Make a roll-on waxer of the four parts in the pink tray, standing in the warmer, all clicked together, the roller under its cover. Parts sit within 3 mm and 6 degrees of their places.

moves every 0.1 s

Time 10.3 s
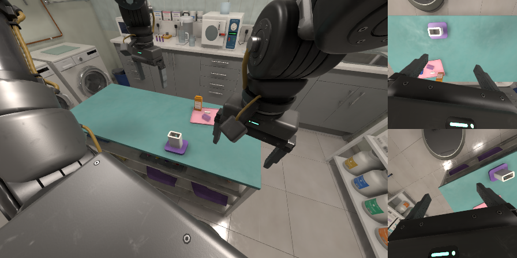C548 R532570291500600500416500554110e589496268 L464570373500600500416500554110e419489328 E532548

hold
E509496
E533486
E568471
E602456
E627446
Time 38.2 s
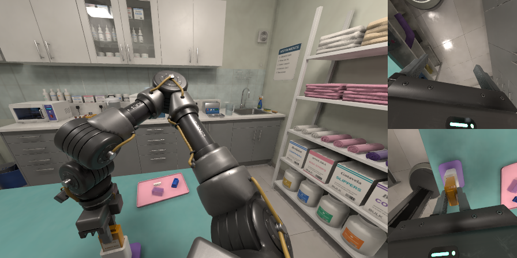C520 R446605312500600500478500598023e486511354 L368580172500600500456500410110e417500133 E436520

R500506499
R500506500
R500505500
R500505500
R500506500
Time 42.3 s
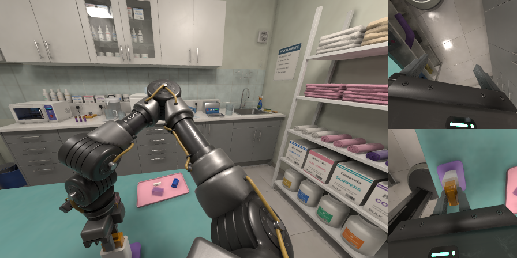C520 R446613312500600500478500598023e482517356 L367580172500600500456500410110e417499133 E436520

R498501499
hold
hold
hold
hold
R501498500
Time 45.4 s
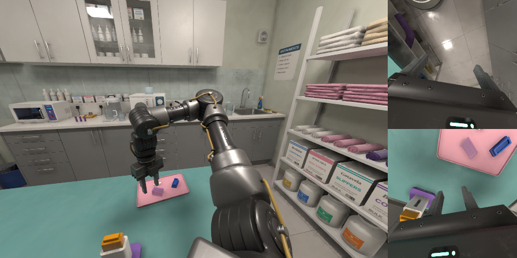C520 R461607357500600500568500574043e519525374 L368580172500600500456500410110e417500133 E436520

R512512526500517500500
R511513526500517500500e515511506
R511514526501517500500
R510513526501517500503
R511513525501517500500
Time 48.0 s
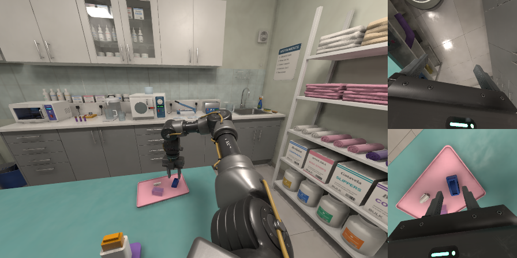C520 R478631400500600500599500483046e533545382 L368580172500600500456500410110e417499133 E436520

R501506500500500500493
R502510500
R502512500500501500496
R502512499
R501512500
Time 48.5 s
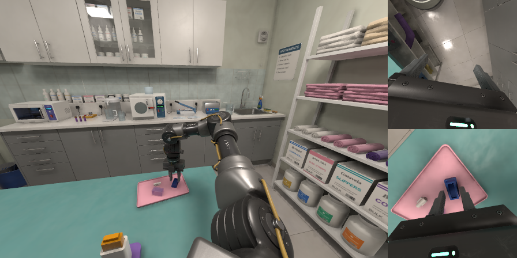C520 R478635400500600500598500482035e533547382 L368580172500600500456500410110e417499133 E436520

R500510500e500509502
R500508501
R500505500
hold
hold
hold
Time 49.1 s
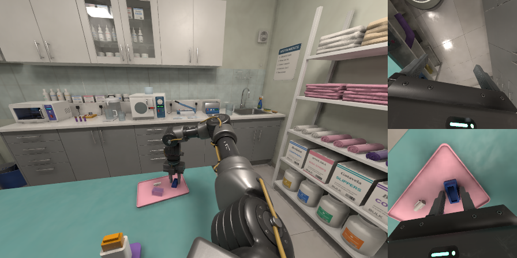C520 R478639400500600500598500482035e533550383 L368580172500600500456500410110e417500133 E436520

hold
R500500500500500500465
hold
hold
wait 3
R500498500
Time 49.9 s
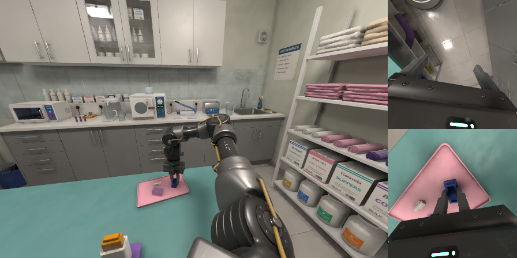C520 R478639400500600500598500482022e533550383 L368580172500600500456500410110e417500133 E436520

R500496500
R500493500
R500490499
R500486499
R501483499
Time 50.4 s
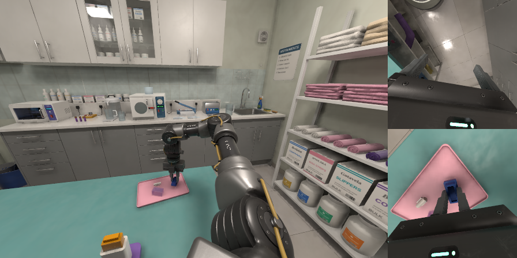C520 R478635400500600500598500482022e534549382 L368580172500600500456500410110e417500133 E436520

R500481499500496500500
R499481496500492500500
R496479491500487500500
R494478485500484500500
R492479478500483499500
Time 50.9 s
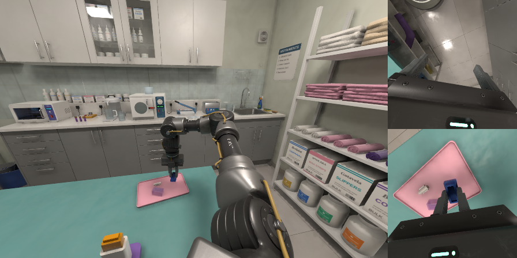C520 R477626397500600500600500495022e534545381 L368580172500600500456500410110e417500133 E436520

R491480474500483499500
R490482472500483500500
R490483471500482500500
R491484472499482500500e493485496
R490485473499482500500e492480494
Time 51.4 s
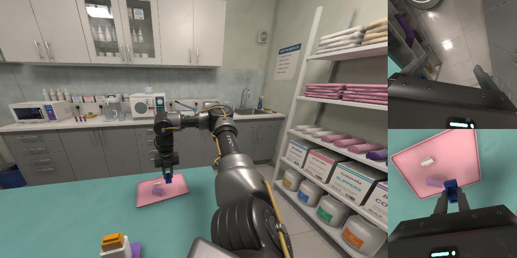C520 R472616383500600501596500528022e532539380 L368580172500600500456500410110e417500133 E436520

R490485474499483500500e491478493
R491486474500483500500e491481493
R491485473500483500500
R491486473500483500500
R490486473499483500500
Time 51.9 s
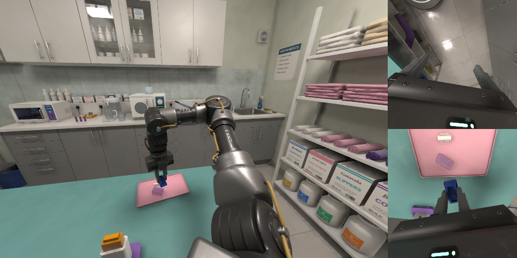C520 R468609370500600501584500555022e527530377 L368580172500600500456500410110e417500133 E436520

R489487472499483500500
R489488472500483500500
R489488472500482500500
R490489472500483500500e486484491
R490490471499483500500e485484490
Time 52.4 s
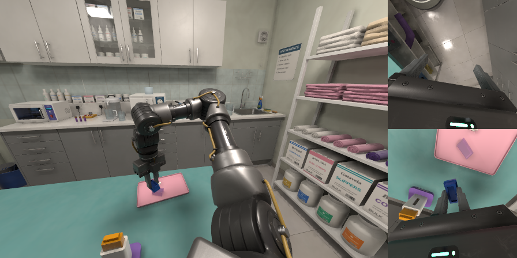C520 R463604357500600501566500575022e520523373 L368580172500600500456500410110e417500133 E436520

R489490471499483500500
R489491470499482500500
R489493470500483500500
R489495470500483500500
R489496471500483500500
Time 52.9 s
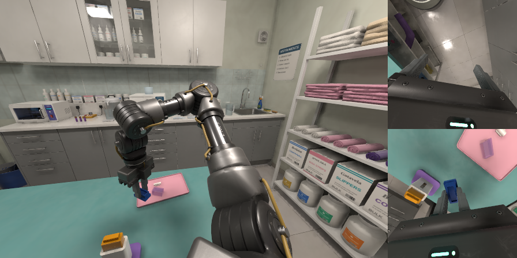C520 R457599341500600501539499592022e511517368 L368580172500600500456500410110e417500133 E436520

R490496472500482500500
R490498471499482500500e481489487
R490500471499483500500
R489502471499483500500
R489502471500483500500
